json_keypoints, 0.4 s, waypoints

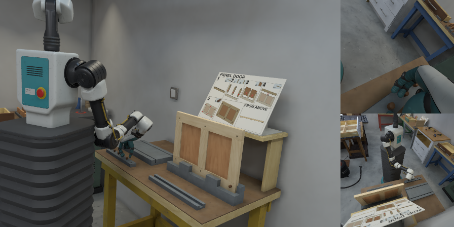R 447 -125 42, 0 -1 -100, 0 100 -1, 32, tips 15 23 124, 24 70 125, 6 70 125, -10 40 66, -22 39 59. Base. Camera -958 -892 607, 92 34 -19, 36 -93 8
{"arm": {"points": [447.3, -124.2, 161.6, 446.9, -151.2, 41.8, 447.1, -99.2, 41.4], "thumb": [14.9, 23.2, 124.3], "index": [23.6, 70.3, 125.4], "middle": [6.4, 70.2, 125.1], "ring": [-10.0, 40.4, 65.9], "little": [-21.6, 39.1, 59.1]}, "base": [0.0, 0.0, 0.000]}

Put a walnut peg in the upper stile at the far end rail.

{"arm": {"points": [451.4, -127.2, 148.5, 451.1, -152.7, 28.5, 451.3, -101.2, 28.6], "thumb": [15.1, 23.6, 124.3], "ring": [-10.0, 40.3, 65.3], "little": [-21.2, 39.3, 58.4]}, "base": [0.1, 0.0, 0.000]}
